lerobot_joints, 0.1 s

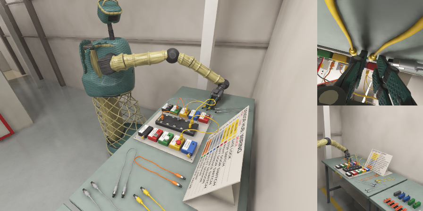R joints 99 -12 -16 44 -29 -99 -46, 884 -293 891, -50 -74 -45, 83 -56 0, 22. Torso joints 636. Base. Camera 675 -1313 1510, -16 84 -52, 99 16 -5
{"j1.pos": 99.1, "j2.pos": -12.3, "j3.pos": -15.6, "j4.pos": 44.3, "j5.pos": -29.0, "j6.pos": -98.7, "j7.pos": -45.8, "grip.pos": 20, "t1.pos": 635.7, "forward.pos": 0.0, "left.pos": 0.0, "turn_left.pos": 0.0}

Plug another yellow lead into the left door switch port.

{"j1.pos": 98.9, "j2.pos": -12.2, "j3.pos": -15.7, "j4.pos": 44.1, "j5.pos": -29.0, "j6.pos": -98.7, "j7.pos": -45.8, "grip.pos": 11, "t1.pos": 635.5, "forward.pos": 0.0, "left.pos": 0.0, "turn_left.pos": 0.0}
